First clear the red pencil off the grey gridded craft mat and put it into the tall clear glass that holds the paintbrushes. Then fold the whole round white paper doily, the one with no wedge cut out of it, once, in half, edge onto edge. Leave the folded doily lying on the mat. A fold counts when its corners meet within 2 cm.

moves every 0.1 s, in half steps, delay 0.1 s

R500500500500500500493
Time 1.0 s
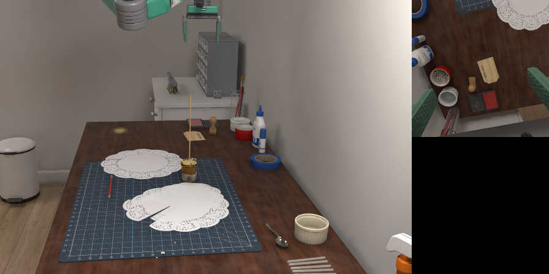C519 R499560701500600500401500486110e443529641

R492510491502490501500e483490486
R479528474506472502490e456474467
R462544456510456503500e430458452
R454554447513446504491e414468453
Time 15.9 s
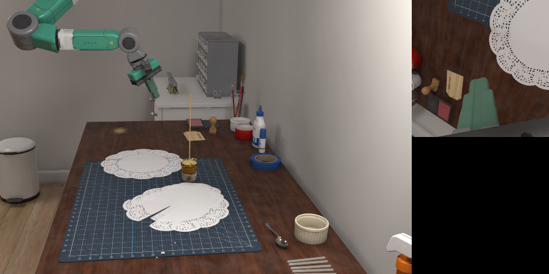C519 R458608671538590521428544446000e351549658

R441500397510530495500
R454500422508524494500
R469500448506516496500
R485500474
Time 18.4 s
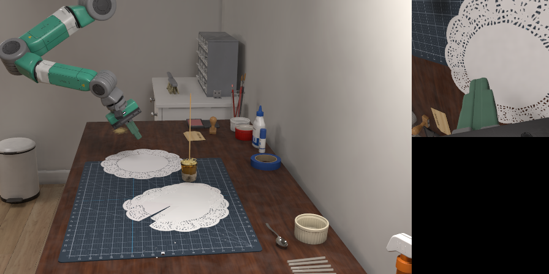C519 R446640651546587520421550466000e338573666

R500542500e500544500
R500542500e501542498
R500542500e501542498
R500544500e500544500
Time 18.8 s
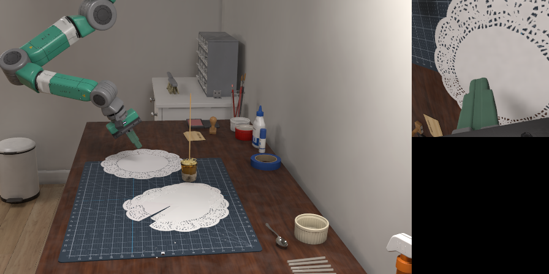C519 R446649650546587520421550466000e338582666

R500542500e500544500
R500542500e500544500
R500538500e498542499
R500530500e499536497
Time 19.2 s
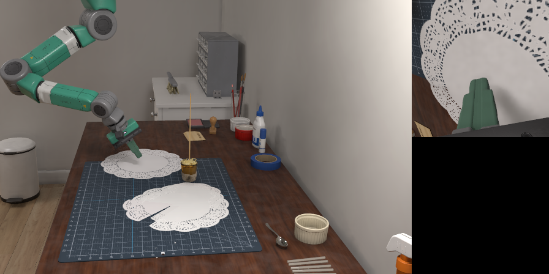C519 R446658650546587520420550466000e338591666

R500518500e499524497
R500508500
R500502500
hold
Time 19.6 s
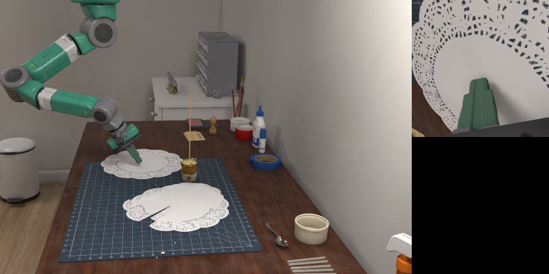C519 R446662650546587520420550466000e337596666

hold
R500502500
R500508500
R500514500
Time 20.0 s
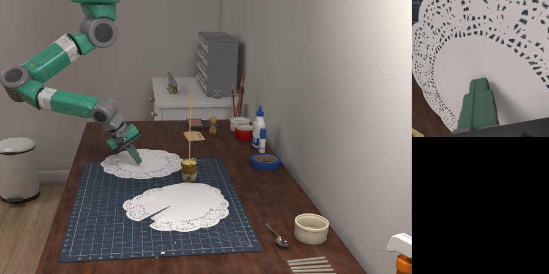C519 R445662650546587520421550466000e337596666

R502518501
R500518500500502500500
R500512500
R497504497
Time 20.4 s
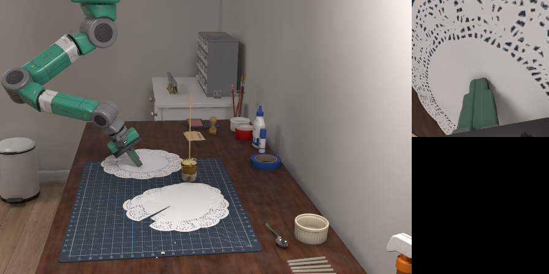C519 R446665650546586519420550466000e338598666

R480504477
R459504453
R443504435
R440504432
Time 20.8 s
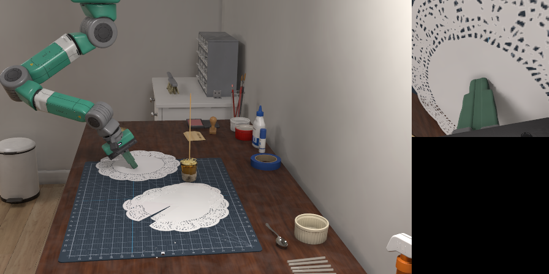C519 R441665644547586520420550466000e336596667

R438504431
R437504429499500502500
R437504429
R439504429
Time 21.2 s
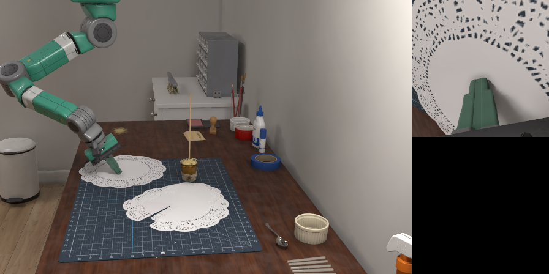C519 R429665630546586520420551467000e334592668

R438504431e499484489
R440504432
R448504441
R460504455
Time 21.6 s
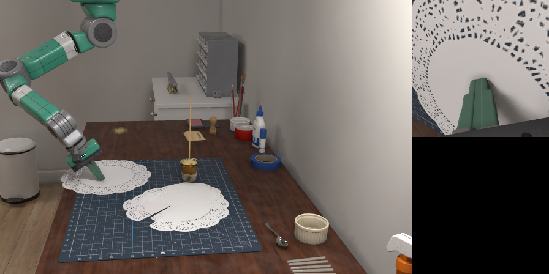C519 R417665616546586520420550466000e333589666

R478504476
R489498490
R483476494501500498500
R463452492502500492521
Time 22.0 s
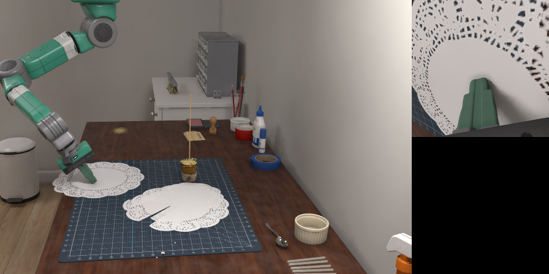C519 R413665612546586520420550467000e334589665

R428458487508500482500
R398478483514500471535e484512537
R383494485516500463500e495522528
R385500483514500463511e508524509
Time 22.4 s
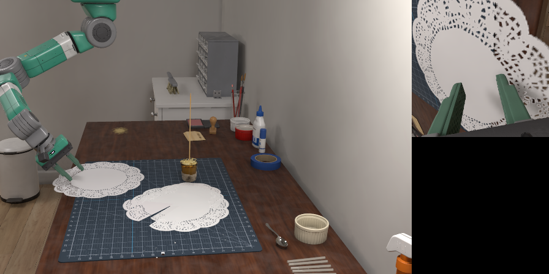C519 R396658609559577525429564470039e330589671

R400516484518500459500e531534483
R420532486518500458500e555540453
R454542491517500461500e571540437
R482546498512500468500e581534432
